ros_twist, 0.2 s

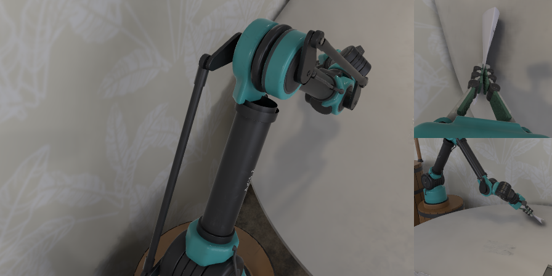R 940 40 780, 46 54 -71, -46 -54 -70, 2. Camera 45 -322 1810, 41 41 -81, 53 -83 -16

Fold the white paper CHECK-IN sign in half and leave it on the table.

twist: {linear: {x: 0.000, y: -0.001, z: 0.000}, angular: {x: 0.00, y: 0.00, z: 0.00}}
gripper: {position: 0.041}
